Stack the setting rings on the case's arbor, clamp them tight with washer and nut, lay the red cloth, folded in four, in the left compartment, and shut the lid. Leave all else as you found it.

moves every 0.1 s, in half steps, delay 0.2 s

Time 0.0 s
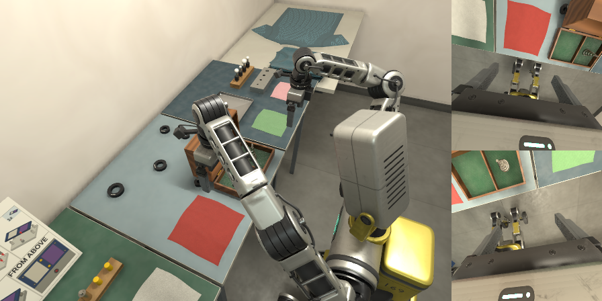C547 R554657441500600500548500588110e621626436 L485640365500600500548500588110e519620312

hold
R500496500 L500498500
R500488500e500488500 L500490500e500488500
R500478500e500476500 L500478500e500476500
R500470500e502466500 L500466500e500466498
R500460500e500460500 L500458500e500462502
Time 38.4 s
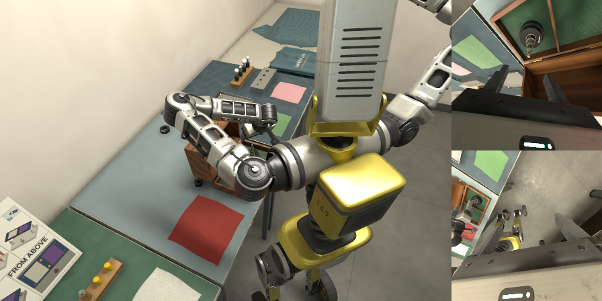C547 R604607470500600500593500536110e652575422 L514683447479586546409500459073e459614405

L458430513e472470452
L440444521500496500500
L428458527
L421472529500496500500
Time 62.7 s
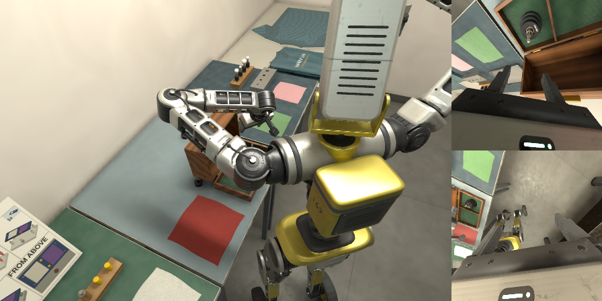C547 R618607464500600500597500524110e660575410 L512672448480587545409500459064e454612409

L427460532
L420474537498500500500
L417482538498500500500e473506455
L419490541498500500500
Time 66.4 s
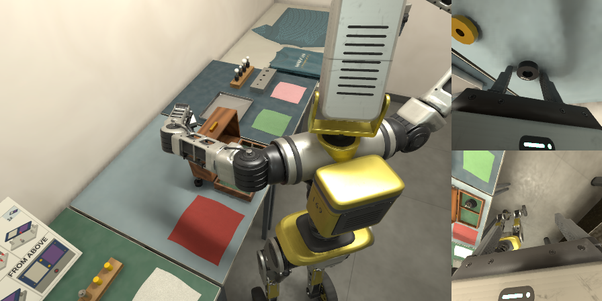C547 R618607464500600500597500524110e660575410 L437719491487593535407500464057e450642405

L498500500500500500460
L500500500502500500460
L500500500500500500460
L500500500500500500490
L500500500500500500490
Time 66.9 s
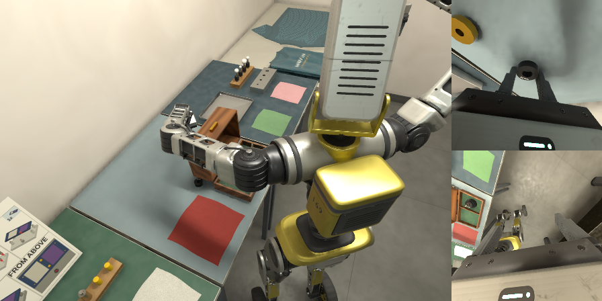C547 R618607464500600500597500524110e660575410 L437719491486593535407500464041e450642405

L500500500500500500490
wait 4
L500478502
L500452502
L498428502
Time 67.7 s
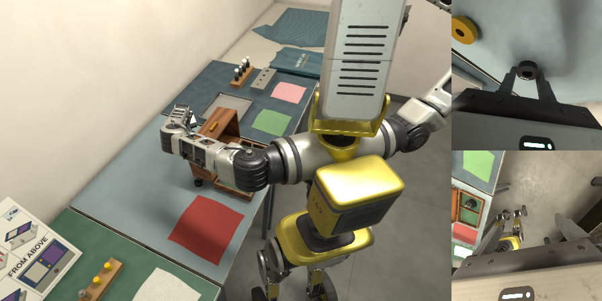C547 R618607464500600500597500524110e660575410 L437719491486593535407500464041e450642405

L498416500500502500500e485454486
L500410500
L502410498
L503410495
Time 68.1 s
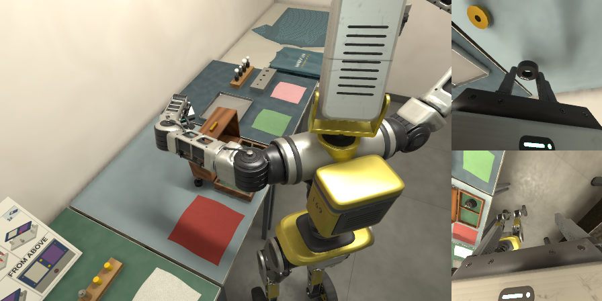C547 R618607464500600500597500524110e660574410 L437705491486593535407500464041e447635403

L504410493
L510412490
L520416486
L527420480
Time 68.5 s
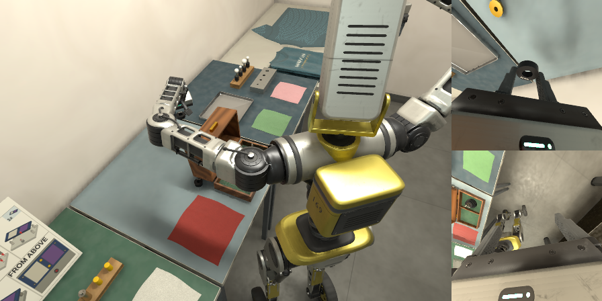C547 R618607464500600500597500524110e660574410 L437685490486593535407500464041e444626399

L534424475
L548438468
L562454461e493472478
L569468458500498500500
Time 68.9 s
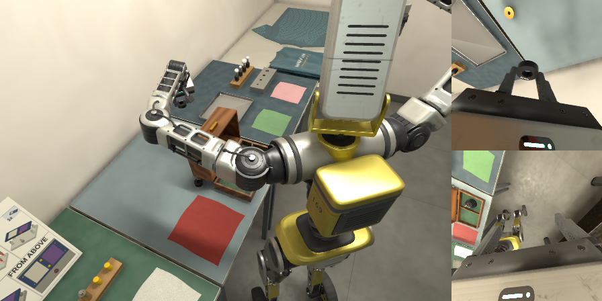C547 R618607464500600500597500524110e660574410 L443667486486592535407500464041e443619395

L574478455
L576484456
L576488456
L578492456
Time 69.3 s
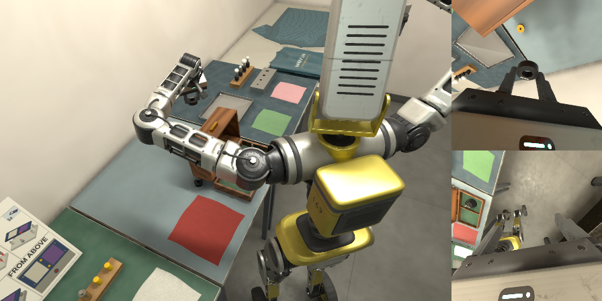C547 R618607464500600500597500524110e660574410 L458659477486592536407500463041e441614390

L580494457498498500500
L580496457
L579498459
L579502459500498498500e514482518
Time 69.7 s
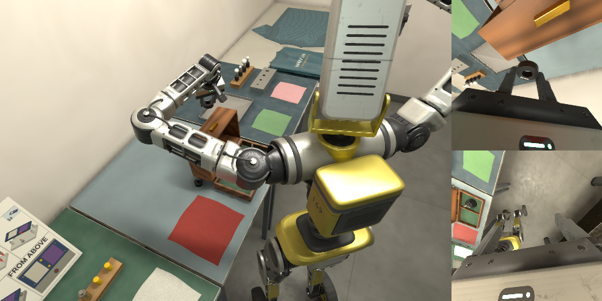C547 R618607464500600500597500524110e660574410 L475657467485592535407499463041e441612389

L579510461e519480525
L578518465498498500500
L577524467498498500500
L576532466500498500500
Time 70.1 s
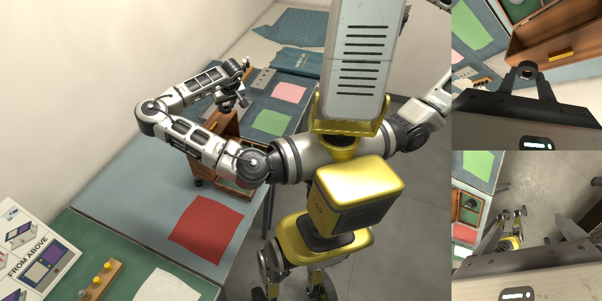C547 R618607464500600500597500524110e660574410 L492657458485592535408500462041e444609393

L569540469500498500500
L552558477
L536576486
L522586493e516534530
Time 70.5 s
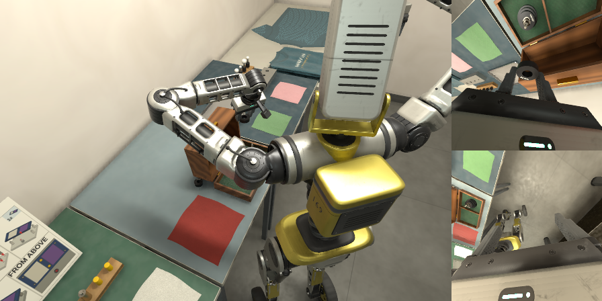C547 R618607464500600500597500524110e660574410 L509665450484592535408499460041e451608404

L512588494e513538524
L505588497e506544518
L502584500e507546516
L500564500
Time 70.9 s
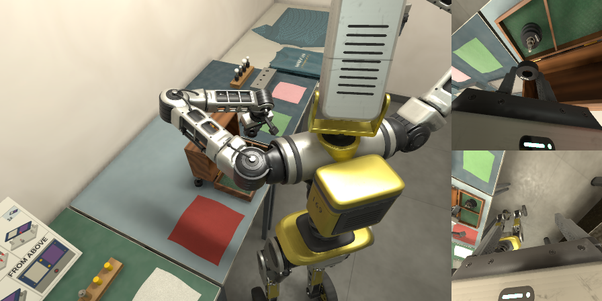C547 R618607464500600500597500524110e660574410 L515683448484593534408499460041e455616411

L500540498
L500518498
hold
hold
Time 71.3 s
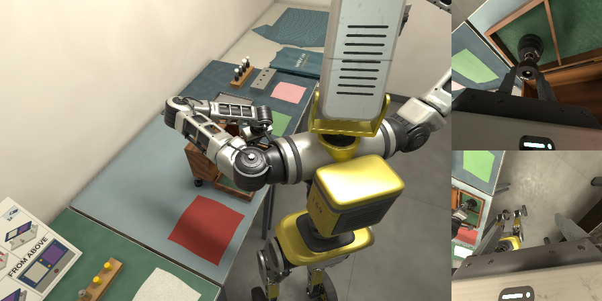C547 R618607464500600500597500524110e660574410 L515697448485593535408500460041e456624413

hold
L498500500
L498504500
L498508500
L500508500
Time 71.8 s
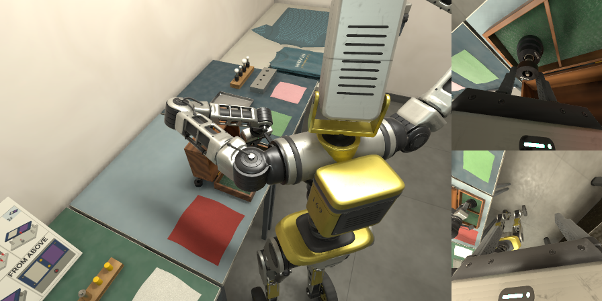C547 R618607464500600500597500524110e660574410 L515698448485593535408500460041e456624413

L500508500
L500508500
L500508500
L500508500
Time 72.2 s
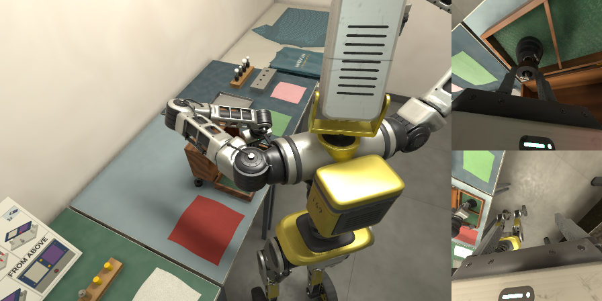C547 R618607464500600500597500524110e660574410 L514700448484593534408500460041e456626414

L500510500
L500510500
L500508500
L500508500
